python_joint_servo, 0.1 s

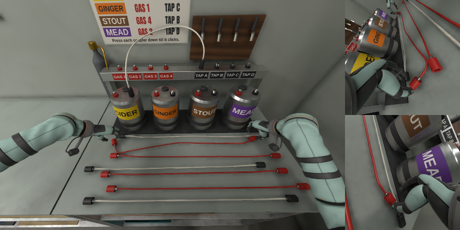R joints 26 41 8 106 69 -96 10, 562 -390 50, 12 -23 -97, 90 44 0, 32, tips 12 17 104, 18 61 105, 4 62 105. L joints 42 73 -36 106 96 -53 -21, 550 266 51, 24 11 -97, -44 90 -1, 32, tips 12 -17 105, 18 -61 105, 3 -62 105. Torso joints 174. Base. Head 0 32. Camera 215 -19 532, 70 1 -71, 0 -100 -1
right.servo_j([0.460, 0.721, 0.135, 1.856, 1.196, -1.670, 0.176])
right.gripper.move(0.032)
right.move_thumb(0.012, 0.017, 0.104)
right.move_index(0.018, 0.061, 0.105)
right.move_middle(0.004, 0.062, 0.105)
left.servo_j([0.734, 1.278, -0.636, 1.845, 1.682, -0.926, -0.364])
left.gripper.move(0.032)
left.move_thumb(0.012, -0.017, 0.105)
left.move_index(0.018, -0.061, 0.105)
left.move_middle(0.003, -0.062, 0.105)
torso.move(0.174)
base.move(0.000, 0.000, 0.000)
head.move(-0.001, 0.557)

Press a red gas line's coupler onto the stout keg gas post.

right.servo_j([0.458, 0.719, 0.135, 1.854, 1.193, -1.665, 0.171])
right.gripper.move(0.031)
right.move_thumb(0.013, 0.018, 0.104)
left.servo_j([0.733, 1.276, -0.637, 1.842, 1.680, -0.925, -0.367])
left.move_thumb(0.013, -0.017, 0.105)
left.move_index(0.018, -0.061, 0.106)
